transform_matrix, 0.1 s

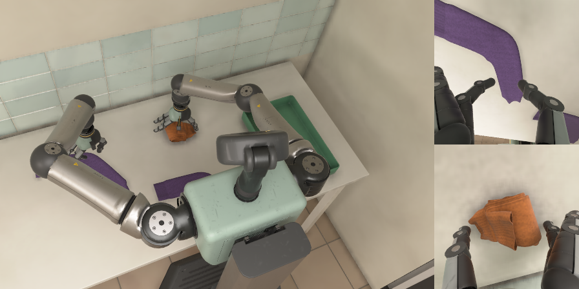R 636 -42 840, -1 0 -100, 34 94 0, 126, tips 0 -76 145, 23 100 131, 0 74 147, -23 101 130. L 580 341 921, 0 0 -100, 19 -98 0, 40, tips 0 29 145, 23 -103 129, 0 -28 146, -23 -103 129. Base. Camera -328 377 2364, 46 -30 -84, -39 -91 11
right matrix: -0.942 0.336 -0.008 0.636 0.336 0.942 0.004 -0.042 0.009 0.001 -1.000 0.840; gripper: 0.126; thumb: 0.000 -0.076 0.145; index: 0.023 0.100 0.131; middle: 0.000 0.074 0.147; ring: -0.023 0.101 0.130
left matrix: 0.981 0.192 0.002 0.580 0.192 -0.981 0.000 0.341 0.002 0.000 -1.000 0.921; gripper: 0.040; thumb: 0.000 0.029 0.145; index: 0.023 -0.103 0.129; middle: 0.000 -0.028 0.146; ring: -0.023 -0.103 0.129
base: 0.000 0.000 0.000

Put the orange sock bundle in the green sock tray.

right matrix: -0.942 0.336 -0.003 0.637 0.336 0.942 0.006 -0.042 0.004 0.004 -1.000 0.818; thumb: 0.000 -0.075 0.145; index: 0.023 0.103 0.129; ring: -0.023 0.102 0.130
left matrix: 0.981 0.192 0.002 0.580 0.192 -0.981 0.002 0.340 0.002 -0.002 -1.000 0.921; thumb: 0.000 0.030 0.145; middle: 0.000 -0.028 0.147
